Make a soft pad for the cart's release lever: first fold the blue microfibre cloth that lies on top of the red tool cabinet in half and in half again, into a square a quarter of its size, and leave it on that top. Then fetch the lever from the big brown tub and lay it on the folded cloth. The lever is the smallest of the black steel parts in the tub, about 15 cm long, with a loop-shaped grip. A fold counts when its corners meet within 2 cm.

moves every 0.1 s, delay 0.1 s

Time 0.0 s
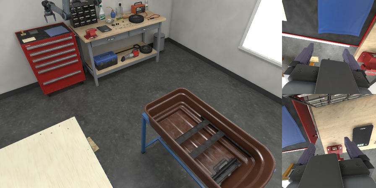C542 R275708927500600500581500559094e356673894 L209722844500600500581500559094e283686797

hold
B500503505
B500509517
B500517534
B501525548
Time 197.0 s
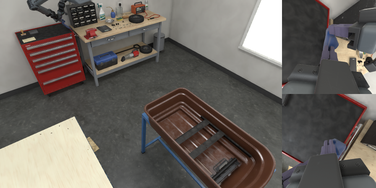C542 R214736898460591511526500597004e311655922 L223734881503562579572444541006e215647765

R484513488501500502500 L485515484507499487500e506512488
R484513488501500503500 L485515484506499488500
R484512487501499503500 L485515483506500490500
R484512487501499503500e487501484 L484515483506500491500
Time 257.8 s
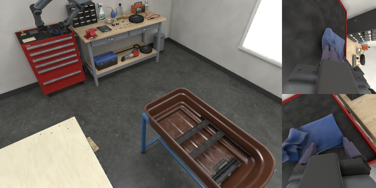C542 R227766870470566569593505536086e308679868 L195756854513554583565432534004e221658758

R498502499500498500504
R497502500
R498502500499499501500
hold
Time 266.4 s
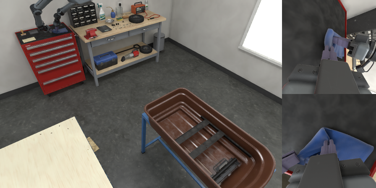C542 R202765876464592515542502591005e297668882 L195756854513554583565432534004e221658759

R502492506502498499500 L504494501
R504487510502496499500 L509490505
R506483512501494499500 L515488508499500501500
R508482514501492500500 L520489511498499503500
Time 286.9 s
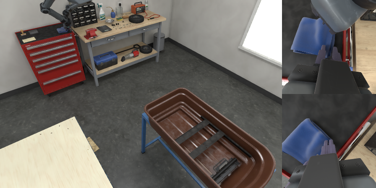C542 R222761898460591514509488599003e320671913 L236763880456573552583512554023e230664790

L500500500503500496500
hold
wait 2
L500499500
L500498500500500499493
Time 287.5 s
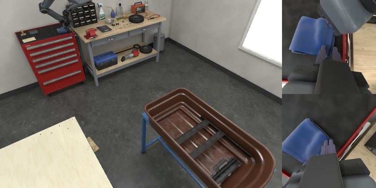C542 R222761898460591514509488599003e320671913 L236763880461573556584504554023e229663788

hold
L499499499500500500490
L499499499500500500491
L498500499500500500493
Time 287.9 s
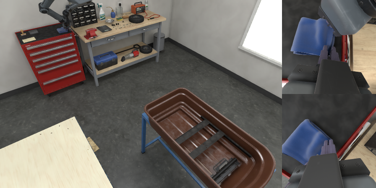C542 R222761898460591514509488599003e320671913 L236762880462574556584503554013e228662787

L497500498
L497500498
L498500498
L499500499
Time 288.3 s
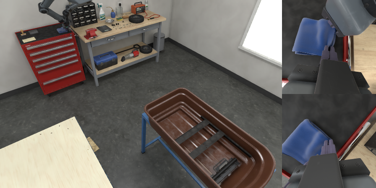C542 R222761898460591514509488599003e320671913 L235762879462574556584503554006e228662786

hold
L499500500
L499498500
L499496499
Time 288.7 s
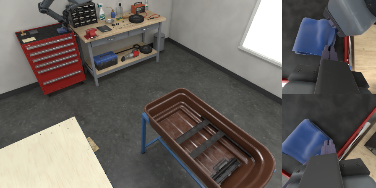C542 R222761898460591514509488599003e320671913 L234762879462574556584503554006e227662786

L498494499
L498494499
hold
L500499500
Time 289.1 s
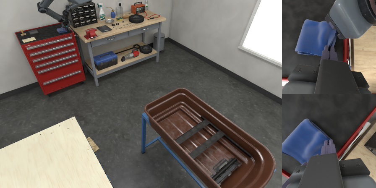C542 R222761898460591514509488599003e320671913 L234760878462574556584503554006e226661785

hold
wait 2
R499497499 L498497499
R497493498500501499500 L497493498
R493488498 L494488497499500501500
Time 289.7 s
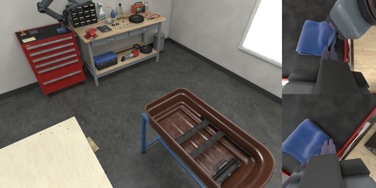C542 R222760898460591514509488599003e320671913 L233759878462574556584503554006e226660784

R491485497 L492485496e491489495
R490485495 L489484495
R487486493 L487485494
R486488492501500500500 L485488491
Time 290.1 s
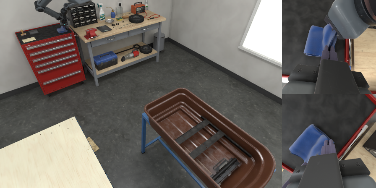C542 R218754896461591515509488599003e317670912 L229752876461574555584504554006e222656781

R486490492 L485489492
R489493494 L489493494
R493495497 L493496496
R497498498 L497498499
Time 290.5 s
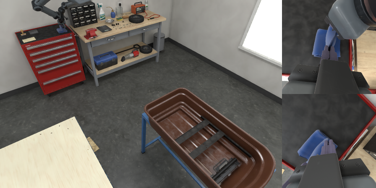C542 R213750893461591515510487599003e312668909 L224748873461574555584504554006e219653776

Re497497501
hold
hold
R497495499 L497496498
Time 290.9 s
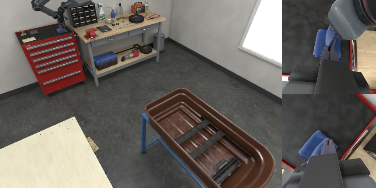C542 R212750893461591515510487599003e311668909 L223748873461574555584504554006e218652775

R494488497 L494491496e494492495
R489481494499500500500 L490485494e492488492
R486477492 L488481493e492487487
R482478490 L484482491e492487485
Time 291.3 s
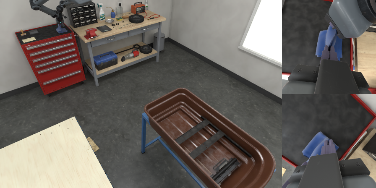C542 R209743891461591515510488599003e309667908 L220743870461574555584504554006e216649773

R481483488 L482486489e493489485
R478488486 L479491487e494489484
R476493485 L478495486e495490485
R479498486 L480500488e497493488
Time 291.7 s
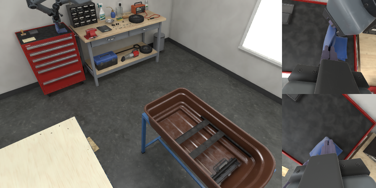C542 R200737885461591514510488599003e301663903 L212737865461574555584504554006e213644766

R485503490 L486504491e499498492
R491506495 L492507494e500500496
R495506497 L496507496
R498503498 L499504499500499500500
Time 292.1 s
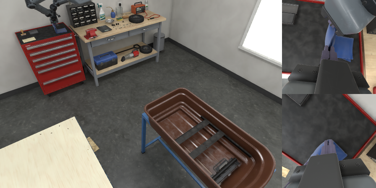C542 R194738881461591515509488599003e294660895 L206739861461574555584504553006e212642762

L500501500
hold
hold
R504502503 L504501502
R509503506 L509502506
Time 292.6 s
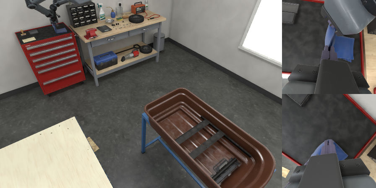C542 R194739881461591515510488599003e294659894 L206740861461574555584504554006e212643762

R516505510500499501500 L516504510
R521506513 L520505513
R524510515500500500500 L523508514e505509517
R523513514 L523511514500501500500e506510519
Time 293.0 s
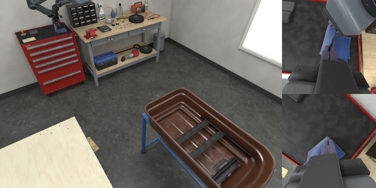C542 R199740884460591514509488599003e301663901 L211741864461574555584504554006e214646766

R522516513 L520513513e508512517
R520517513 L520515511500500500500e510514516
R518518511 L518516510e510513515
R516518510 L516516509e510513515
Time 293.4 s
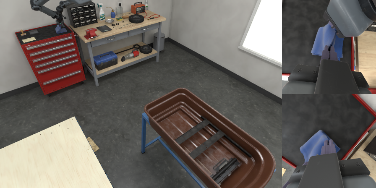C542 R210747891460591514509488599003e309667908 L222747871461574555584504554006e217651774

R513517508 L513516508e510512513
R511516507 L511515507e509510511
R508513505 L508512504
R505508503 L505507503
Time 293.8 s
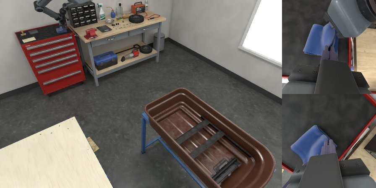C542 R216755895460591514509488599003e314669910 L228754875461574555584504554006e222656780

R502503501 L502503501
R501501501 L501501500
hold
hold
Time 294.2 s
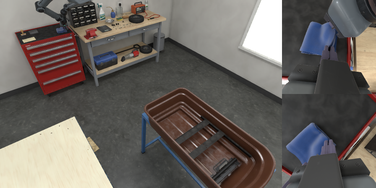C542 R217757896460591514509488599003e315670911 L229756876461574555584504554006e223658781

R503503501 L503504501501500498500
R506507503499500500500 L505507502502500496500
R507510503 L506510502503500496500
R505511503499500500500 L505511502502500497500
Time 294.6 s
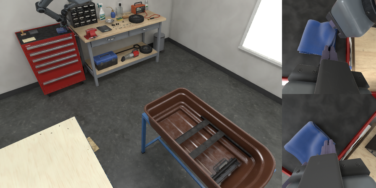C542 R219759897460591514509489599003e316670911 L231758877464574557584500554006e224659781

R503510501 L504511500501500498500
R501508500 L501508500
R500504500
hold
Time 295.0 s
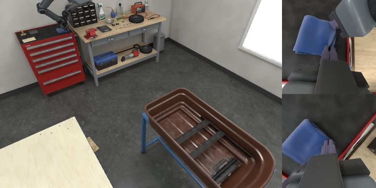C542 R220763897460591513509490599003e317671910 L232763877466574558584497554006e226662782

hold
R500501500
hold
R500502500 L500498500
R500503500 L501496500
L502497501
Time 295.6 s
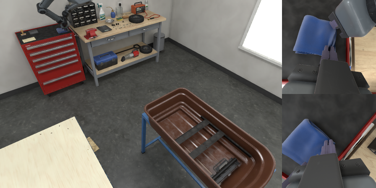C542 R220764898460591513509490599003e317671910 L232762877466574558584497554006e226662782

L502499501
L503500502
L503501502
L502503501
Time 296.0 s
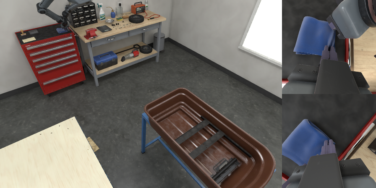C542 R220764897460591513509490599003e317671910 L232761877466574558584497554006e226662782

R500501500500500500510 L501504500500500500510e501499504
L501503500
R501500501500500500519 L501501501500500500522
R501500503 L503500501
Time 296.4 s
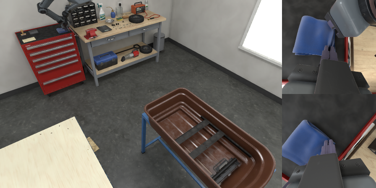C542 R220764898460591513509490599003e317671910 L233763878466574558584497554006e226662783

R501500505500500500528 L504500502500500500523
R500500505 L505500503
R500500504 L505499503
R500500504 L505499503
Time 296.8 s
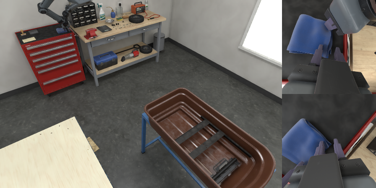C542 R220764899460591513509490599031e317671911 L235763879466574558584497554039e227662784

R501500504 L504500503
hold
R500500501 L501500500
L501500500
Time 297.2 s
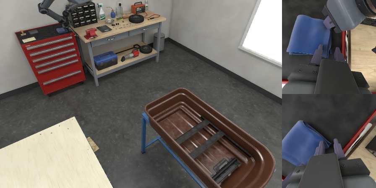C542 R220764901460591513509490599031e318671911 L236762880466574558584497554039e228663785

hold
hold
hold
R500495500 L500495500
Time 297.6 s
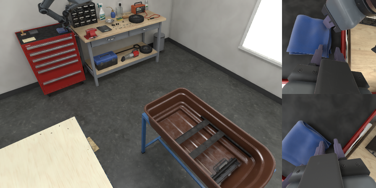C542 R220764901460591513509490599031e317671911 L236762880466574558584497554039e228663785

R500489501 L500490500
R501484502e504494510 L499486500
R503481502 L500484500
R504484503 L500488501
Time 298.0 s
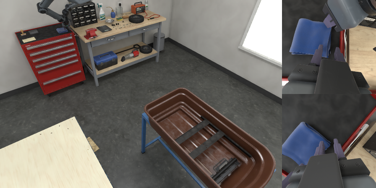C542 R221758901460591513509490599031e318670914 L236758880466574558584497554039e226661783

R504490502 L500493501
R502495501
hold
hold
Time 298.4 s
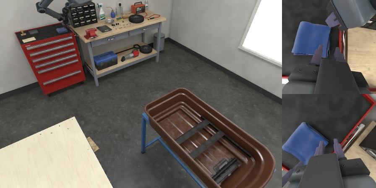C542 R222754902460591513509490599031e321669917 L236755880466574558584497554039e225660782

R500500500
R500501500 L500501500
R499505499 L500504499
R499509498 L500508499500500499500e502501503
R498514498 L500512500e504503505
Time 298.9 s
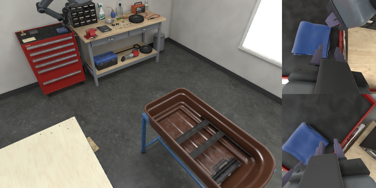C542 R222755902460591513509490599031e320669916 L236756880466574558584497554039e225660782

R497517499500501500500 L499513501501500499500e505505504
R498515498 L500513499
R498511498 L500510499
R499506500 L501505500
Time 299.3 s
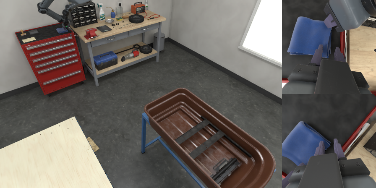C542 R221762901460591513510490599031e318670912 L236761880467574559584495554039e227662784

hold
hold
hold
R500500500500500500493 L499500499500500500491
R500500499500500500484 L499500499500500500481
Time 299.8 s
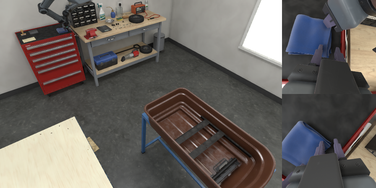C542 R220763901460591513510490599031e317670912 L236762880467574559584495554039e227663784

R499500497 L498500499
R499500496500500500477 L497500498500500499471
R500500497 L495500497
R500500497500500500495 L496500498500500500478
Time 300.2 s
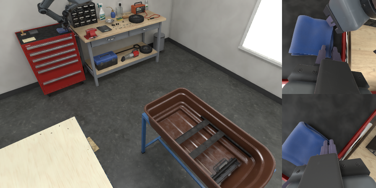C542 R220763899460591513510490599006e317671911 L235762879467574559584495554015e227662784

R500501497 L497500498
R500501496 L497501497
L497501498
R500500498 L497501499
